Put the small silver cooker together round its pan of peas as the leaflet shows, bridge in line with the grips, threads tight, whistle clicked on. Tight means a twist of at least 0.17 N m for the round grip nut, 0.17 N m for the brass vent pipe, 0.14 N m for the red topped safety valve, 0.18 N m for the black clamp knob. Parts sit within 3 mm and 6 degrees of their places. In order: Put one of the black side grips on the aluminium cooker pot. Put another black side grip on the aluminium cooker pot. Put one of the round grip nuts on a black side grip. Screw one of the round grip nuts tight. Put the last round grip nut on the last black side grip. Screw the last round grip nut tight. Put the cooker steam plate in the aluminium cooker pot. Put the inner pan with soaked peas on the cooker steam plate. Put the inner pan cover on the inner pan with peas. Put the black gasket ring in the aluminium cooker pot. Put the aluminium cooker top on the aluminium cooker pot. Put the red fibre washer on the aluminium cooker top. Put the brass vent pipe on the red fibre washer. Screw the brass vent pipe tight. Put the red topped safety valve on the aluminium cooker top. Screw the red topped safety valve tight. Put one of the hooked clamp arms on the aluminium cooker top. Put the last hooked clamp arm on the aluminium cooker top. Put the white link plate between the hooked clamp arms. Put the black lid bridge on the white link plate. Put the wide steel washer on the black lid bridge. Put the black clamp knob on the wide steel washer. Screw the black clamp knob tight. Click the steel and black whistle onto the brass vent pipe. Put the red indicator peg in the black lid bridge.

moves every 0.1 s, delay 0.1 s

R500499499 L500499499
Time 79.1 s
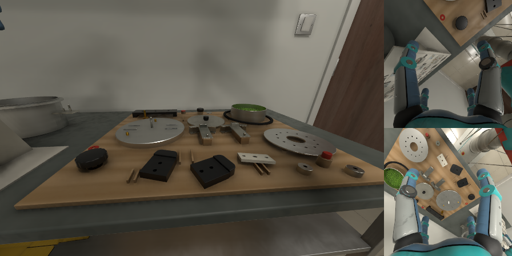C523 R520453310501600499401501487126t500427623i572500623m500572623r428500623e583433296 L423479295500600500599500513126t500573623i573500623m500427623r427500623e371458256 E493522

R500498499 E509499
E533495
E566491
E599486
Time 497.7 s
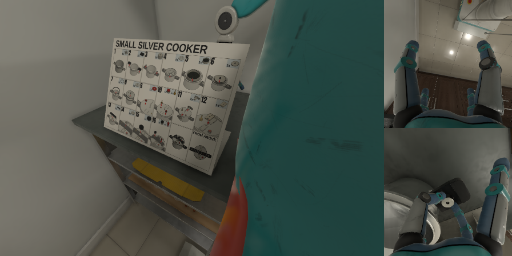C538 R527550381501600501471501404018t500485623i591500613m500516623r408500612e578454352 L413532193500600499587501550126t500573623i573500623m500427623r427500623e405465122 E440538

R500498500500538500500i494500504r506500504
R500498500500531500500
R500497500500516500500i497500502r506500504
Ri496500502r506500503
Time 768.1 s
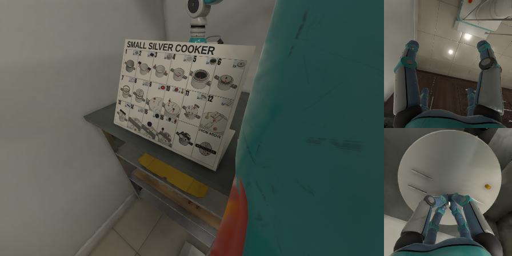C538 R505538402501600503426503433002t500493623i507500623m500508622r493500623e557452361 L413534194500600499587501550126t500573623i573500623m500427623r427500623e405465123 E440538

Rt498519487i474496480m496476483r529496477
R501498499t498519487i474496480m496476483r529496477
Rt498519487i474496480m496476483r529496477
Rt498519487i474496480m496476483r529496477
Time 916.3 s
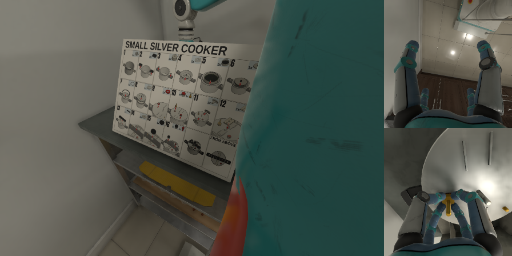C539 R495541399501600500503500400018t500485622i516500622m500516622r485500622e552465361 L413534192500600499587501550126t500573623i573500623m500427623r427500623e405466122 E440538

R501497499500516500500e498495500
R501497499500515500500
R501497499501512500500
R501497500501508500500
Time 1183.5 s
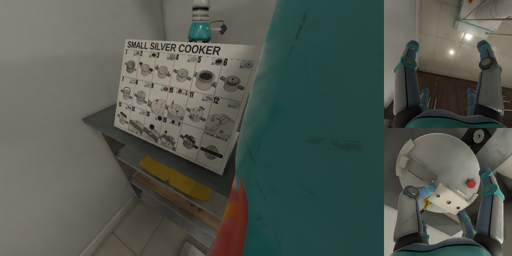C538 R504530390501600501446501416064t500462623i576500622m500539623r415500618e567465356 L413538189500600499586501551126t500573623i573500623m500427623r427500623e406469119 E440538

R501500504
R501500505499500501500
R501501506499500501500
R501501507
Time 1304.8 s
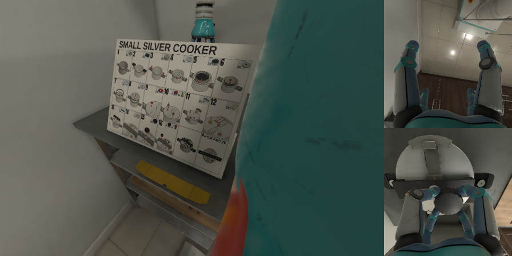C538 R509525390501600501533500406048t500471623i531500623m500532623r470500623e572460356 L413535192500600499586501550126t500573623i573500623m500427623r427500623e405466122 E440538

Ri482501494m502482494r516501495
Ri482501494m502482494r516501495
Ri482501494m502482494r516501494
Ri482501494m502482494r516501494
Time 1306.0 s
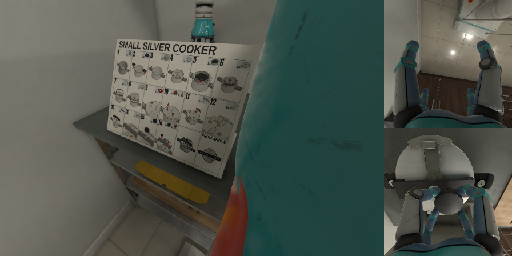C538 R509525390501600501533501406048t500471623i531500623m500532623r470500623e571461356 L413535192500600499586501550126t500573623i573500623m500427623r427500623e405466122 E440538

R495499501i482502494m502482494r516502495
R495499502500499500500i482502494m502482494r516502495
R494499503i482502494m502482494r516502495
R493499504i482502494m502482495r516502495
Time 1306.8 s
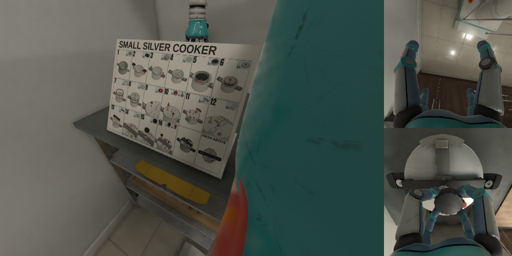C538 R503525393501600501534500406048t500471623i531500623m500532623r470500623e566467358 L413535192500600499586501550126t500573623i573500623m500427623r427500623e405466122 E440538

R497501502i482502494m502482494r516502495
R497502501i482502494m502482494r516502495
R498502501i482502494m502482494r516502495
R499501501i482502494m502482494r516502495
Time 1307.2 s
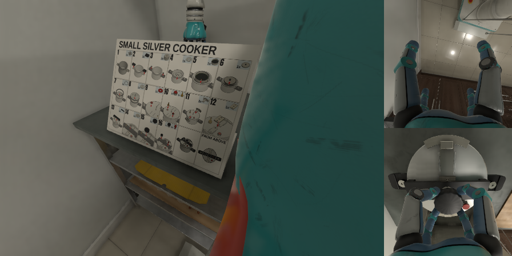C538 R502527394501600501535501406048t500471623i531500623m500532623r470500623e564469359 L413535192500600499586501550126t500573623i573500623m500427623r427500623e405466122 E440538

R500500500i482502494m502482494r516502495
R500499499i482502494m502482494r516502495
Ri482502494m502482494r516502495
Ri482502494m502481494r516502495
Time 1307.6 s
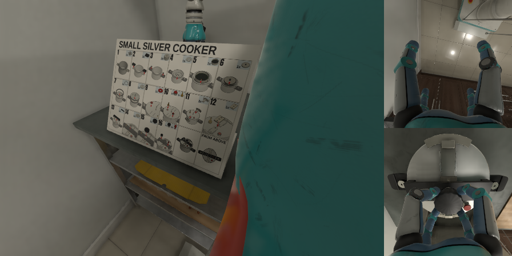C538 R501528394501600501535501406048t500471623i531500623m500532623r470500623e564469359 L413535192500600499586501550126t500573623i573500623m500427623r427500623e405466122 E440538

Ri482502494m502481494r516502495
Ri482502494m502482494r516502495
Ri482502494m502482494r516502495
Ri482502494m502482494r516502495
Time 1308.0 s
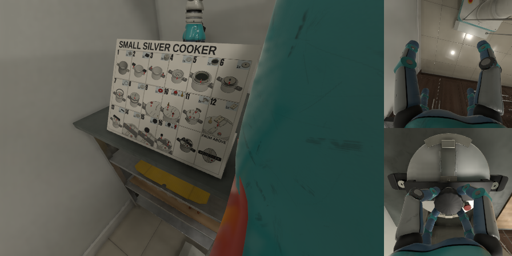C538 R501528394501600501535501406048t500471623i531500623m500532623r470500623e564469359 L413535192500600499586501550126t500573623i573500623m500427623r427500623e405466122 E440538

Ri482502494m502481494r516502495
Ri482502494m502481494r516502495
R501499500i482502494m502481494r516502495
Ri482502494m502482494r516502495
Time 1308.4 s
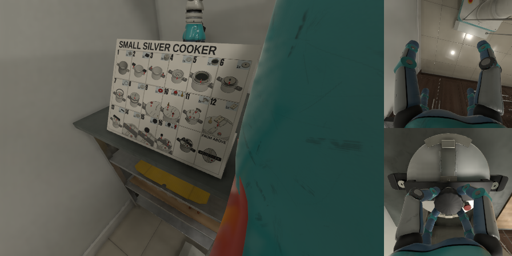C538 R501528394501600501535501406048t500471623i531500623m500532623r470500623e564469359 L413535192500600499586501550126t500573623i573500623m500427623r427500623e405466122 E440538

Ri482502494m502482494r516502495
R500499500i482502494m502481494r516502495
Ri482502494m502481494r516502495
R501499500i482502494m502481494r516502495
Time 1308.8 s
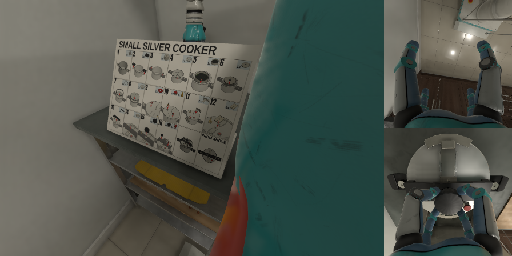C538 R501528394501600501535501406048t500471623i531500623m500532623r470500623e564470359 L413535192500600499586501550126t500573623i573500623m500427623r427500623e405466122 E440538

Ri482502494m502481494r516502495
Ri482502494m502482494r516502495
R501499499i482502494m503482494r516502495
Ri482502494m503481494r516502495
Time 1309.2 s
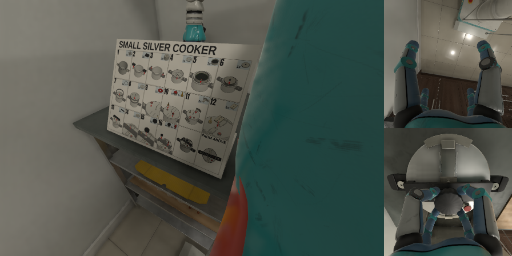C538 R501528394501600501535501406048t500471623i531500623m500532623r470500623e564470359 L413535192500600499586501550126t500573623i573500623m500427623r427500623e405466122 E440538

R500499500t500513495i482502494m503481494r516502495
R500499500i482502494m503481494r516502495
R500500499i482502494m503481494r516502495
Ri482502494m503482494r516502495
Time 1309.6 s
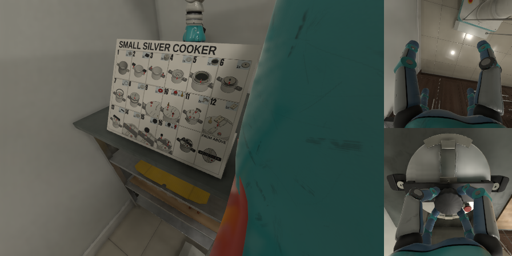C538 R501529394501600502535501406048t500471623i531500623m500532623r470500623e564470359 L413535192500600499586501550126t500573623i573500623m500427623r427500623e405466122 E440538

Ri482502494m503482494r516502495
R500499500i482502494m503481494r516502495
R500500500i482502494m503481494r516502495
R500500500i482502494m503481494r516502495
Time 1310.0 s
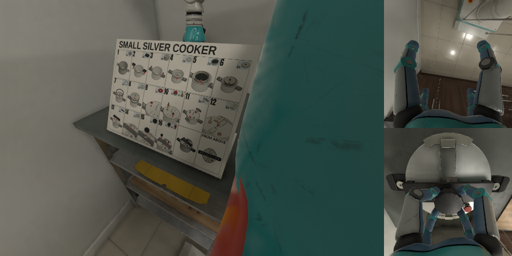C538 R501529394501600502535501406048t500471623i531500623m500532623r470500623e564470359 L413535192500600499586501550126t500573623i573500623m500427623r427500623e405466122 E440538

R501500500i482502493m503482494r516502494
Ri482502494m503482494r516502495
R501499500i482502494m503482494r516502495
Ri482502494m503481494r516502495
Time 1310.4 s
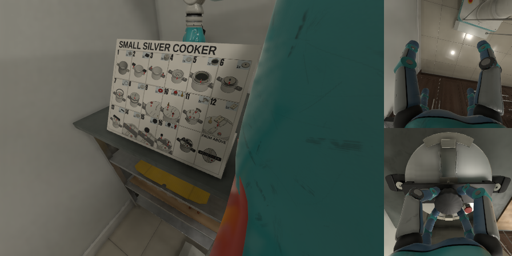C538 R501530394501600501535501406048t500471623i531500623m500532623r470500623e564470359 L413535192500600499586501550126t500573623i573500623m500427623r427500623e405466122 E440538

R501500500i482502494m503481494r516502495
R500500499i482502494m503481494r516502495
Ri482502494m503482494r516502495
R500499499i482502494m503482494r516502495
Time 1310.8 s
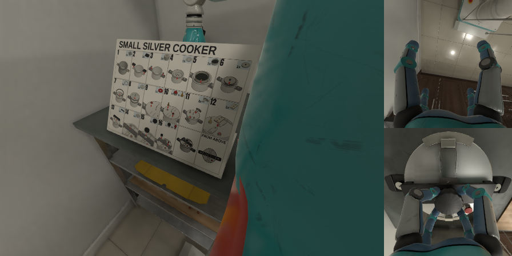C538 R501531394501600501535501406048t500471623i531500623m500532623r470500623e564471359 L413535192500600499586501550126t500573623i573500623m500427623r427500623e405466122 E440538

R500500499i482502494m503481494r516502495
Ri482502494m503481494r516502495
R500499500i482502494m503481494r516502495
Ri482502494m503482494r516502494
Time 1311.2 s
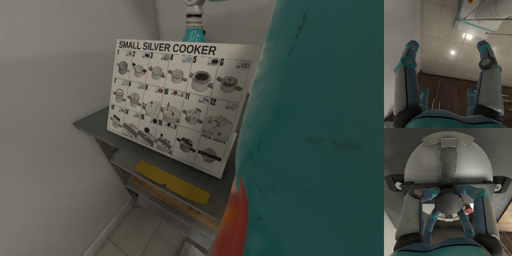C538 R501531394501600502535501406048t500471623i531500623m500532623r470500623e564471359 L413535192500600499586501550126t500573623i573500623m500427623r427500623e405466122 E440538

Ri482502494m503482495r516502495
Ri482502494m503482495r516502495
Ri482502494m503482494r516502495
Ri482502494m503481494r516502495
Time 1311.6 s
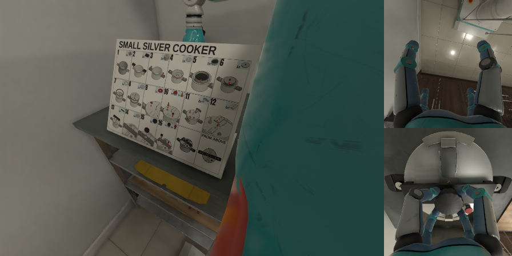C538 R501531394501600502535501406048t500471623i531500623m500532623r470500623e564471359 L413535192500600499586501550126t500573623i573500623m500427623r427500623e405466122 E440538

Ri482502494m503481494r516502495
Ri482502494m503482494r516502495
Ri482502494m503482494r516502495
Ri482502494m503481494r516502495
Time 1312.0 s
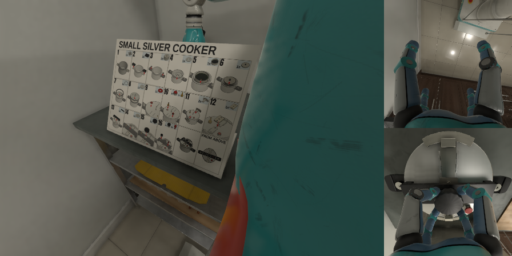C538 R501531394501600501535501406048t500471623i531500623m500532623r470500623e564471359 L413535192500600499586501550126t500573623i573500623m500427623r427500623e405466122 E440538

Ri482502494m503481494r516502495
Ri482502494m503482494r516502495
R501498499i482502494m503482494r516502495
Ri482502494m503481494r516502495
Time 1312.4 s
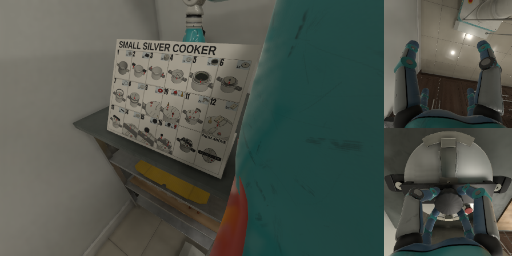C538 R501531394501600501535501406048t500471623i531500623m500532623r470500623e564471359 L413535192500600499586501550126t500573623i573500623m500427623r427500623e405466122 E440538

Ri482502494m503481494r516502495
Ri482502494m503481494r516502495
Ri482502494m503481494r516502495
Ri482502494m503482494r516502495
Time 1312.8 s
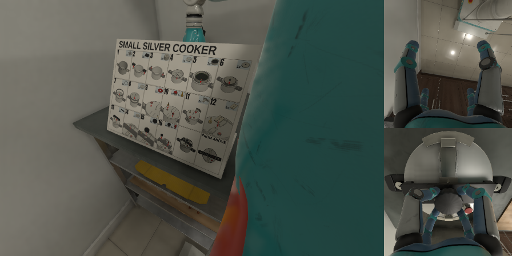C538 R501531394501600502535501406048t500471623i531500623m500532623r470500623e564471359 L413535192500600499586501550126t500573623i573500623m500427623r427500623e405466122 E440538

R501498500500503500500i482502494m503482494r516502495
R501498500500511500500i482502494m503481494r516502495
R502498500500521500500i482502494m503482494r516502495
R502498500500532500500t500513496i482502494m503482494r516502495
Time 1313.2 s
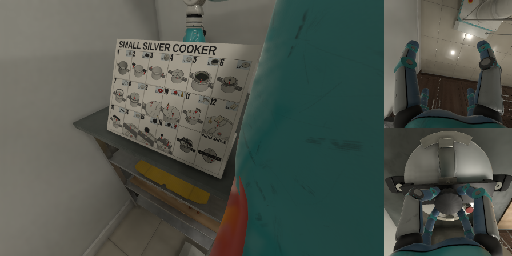C538 R501531394501600501528501404048t500471623i531500623m500532623r470500623e564471359 L413535192500600499586501550126t500573623i573500623m500427623r427500623e405466122 E440538

R502498500500538500500i482502494m503482494r516502495
R502498499500540500500i482502494m503482494r516502495
R502498499500540500500i482502494m503482494r516502495
R502498500500540500500i482502494m503481494r516502495
